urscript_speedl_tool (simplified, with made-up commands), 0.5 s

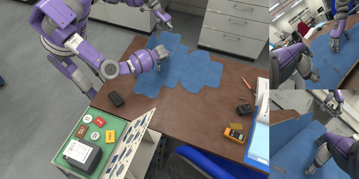R 121 1016 953, 2 100 2, 32 -3 95, 96, tips 15 -10 123, 21 105 124, 4 106 125, -13 107 121. L 151 921 1145, 13 98 -12, -77 17 61, 28, tips 16 -17 107, 16 -76 108, 6 -43 75, -10 -41 66. Base. Camera 1771, -3 80 60, 100 4 0

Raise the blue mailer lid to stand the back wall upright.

right: speedl(in_tool([0.000, 0.000, 0.000, 0.00, 0.00, 0.00]), a=5)
right: rq_move(0)
right: set_thumb([0.000, 0.000, 0.000])
right: set_index([0.000, 0.000, 0.000])
right: set_middle([0.000, 0.000, 0.000])
right: set_ring([0.000, 0.000, 0.000])
left: speedl(in_tool([-0.063, -0.136, 0.052, -0.04, -0.04, -0.20]), a=5)
left: rq_move(182)
left: set_thumb([0.000, 0.000, 0.000])
left: set_index([0.000, 0.000, 0.000])
left: set_middle([0.000, 0.000, 0.000])
left: set_ring([0.000, 0.000, 0.000])
set_base([0.000, 0.000, 0.000])
